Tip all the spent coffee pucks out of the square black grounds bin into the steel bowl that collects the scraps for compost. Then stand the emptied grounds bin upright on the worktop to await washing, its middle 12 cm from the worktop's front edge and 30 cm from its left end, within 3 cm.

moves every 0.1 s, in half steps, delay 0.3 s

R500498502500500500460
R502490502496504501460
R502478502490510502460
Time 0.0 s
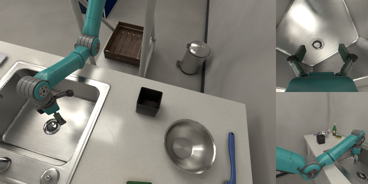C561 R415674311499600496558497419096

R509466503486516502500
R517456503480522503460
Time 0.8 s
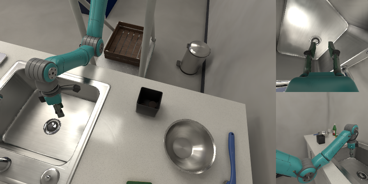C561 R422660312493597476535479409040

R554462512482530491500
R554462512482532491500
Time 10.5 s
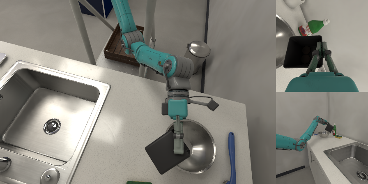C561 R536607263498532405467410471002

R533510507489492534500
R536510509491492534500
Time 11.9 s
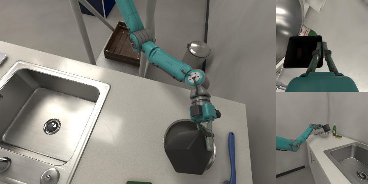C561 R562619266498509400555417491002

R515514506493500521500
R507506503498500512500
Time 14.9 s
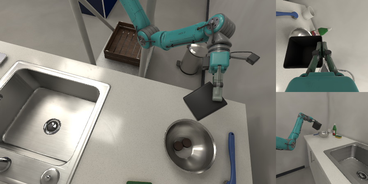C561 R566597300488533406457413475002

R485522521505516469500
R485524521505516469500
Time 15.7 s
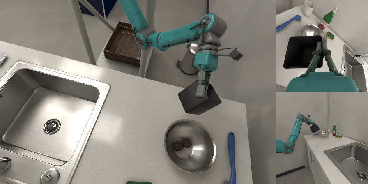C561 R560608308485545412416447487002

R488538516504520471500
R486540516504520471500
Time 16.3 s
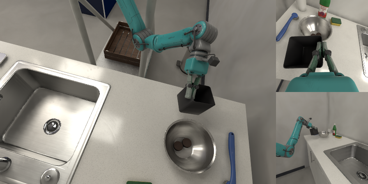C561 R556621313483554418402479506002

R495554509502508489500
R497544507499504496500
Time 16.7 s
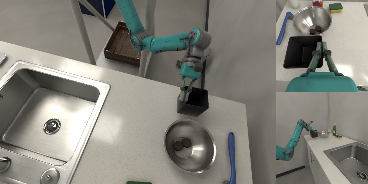C561 R554633315483559421402498520002

R498510502
R498504502
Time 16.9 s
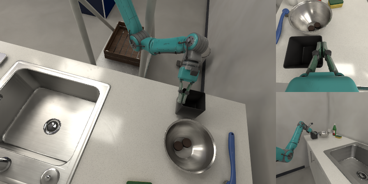C561 R554639316482560422402499522002

hold
R498500502500500500500
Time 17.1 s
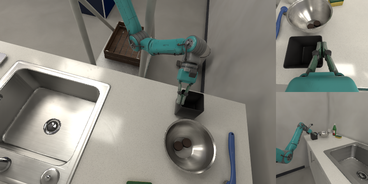C561 R554641316482559421402499522002

hold
R498496502
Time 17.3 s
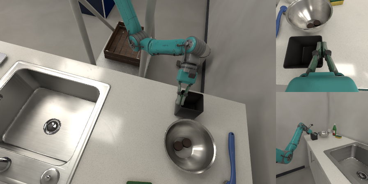C561 R554642316482560422402500522002

hold
hold
hold
R498496502500500500524
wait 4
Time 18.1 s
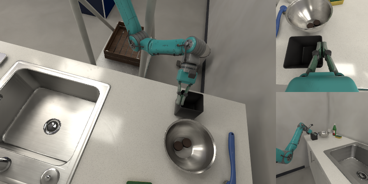C561 R554642316482560422402500522002

hold
R499496504500500500540
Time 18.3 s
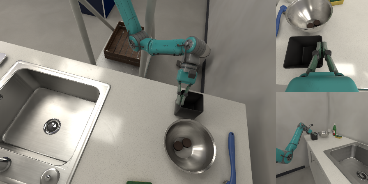C561 R554642316482560422402500522007

R501484508500500500540
R502470514500500500540
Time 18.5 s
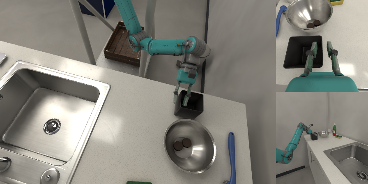C561 R554642316482560422402500522030

R504452526500500500540
R506440538498500500525
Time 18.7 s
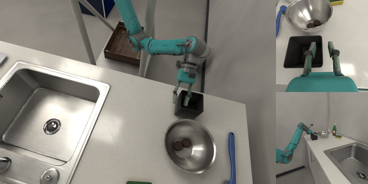C561 R554642316482560422402500522038

R509436547
R509438555
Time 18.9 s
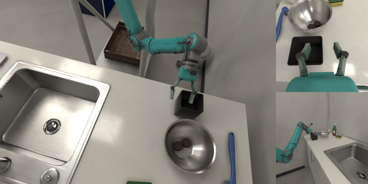C561 R555638318482560422402500522070

R510442563
R512446565
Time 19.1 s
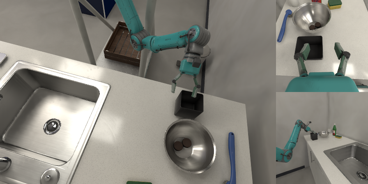C561 R556631322482559421402500522083

R511456559
R508466547
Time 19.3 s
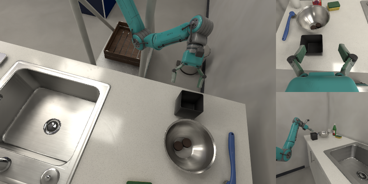C561 R557626327483559421402500521096

R505478530
R500490512
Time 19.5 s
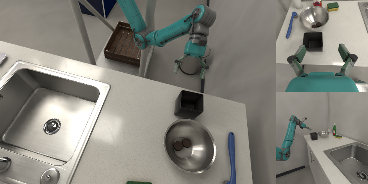C561 R559619336483559421402500521096

hold
hold
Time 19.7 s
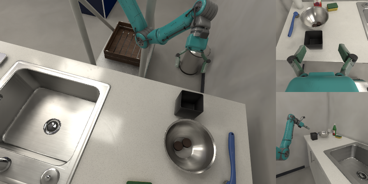C561 R560616340483559421402500521096

hold
hold
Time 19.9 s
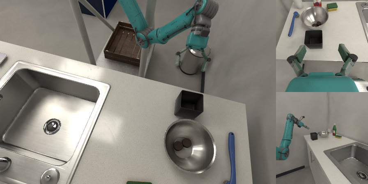C561 R560616340482559421402500522096

hold
hold
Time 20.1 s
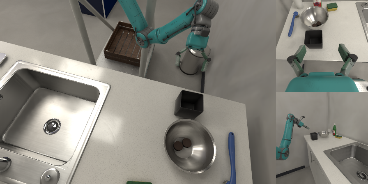C561 R560616340482559421402500522096

hold
hold
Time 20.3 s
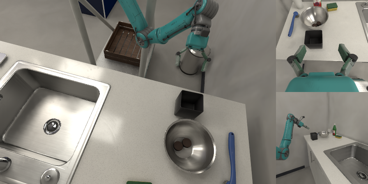C561 R560616340482559421402500522096

hold
hold
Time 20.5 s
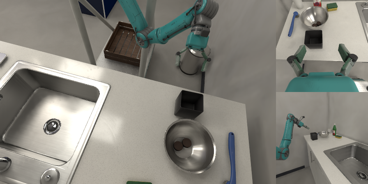C561 R560616340482559421402500522096

hold
hold
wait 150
done
